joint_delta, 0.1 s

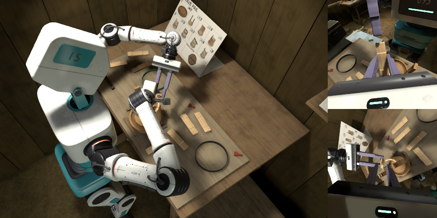R joints 142 53 -98 135 -72 63 139, 362 -72 311, 48 43 -77, -61 -47 -64, 30. L joints 101 15 -94 62 -29 96 -87, 409 -28 246, -61 -48 -63, -64 77 3, 32. Torso joints 380. Base. Camera 2 -705 1299, 30 47 -83, 84 -54 0

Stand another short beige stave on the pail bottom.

R475475482501457476521500 L500500500500500500500468
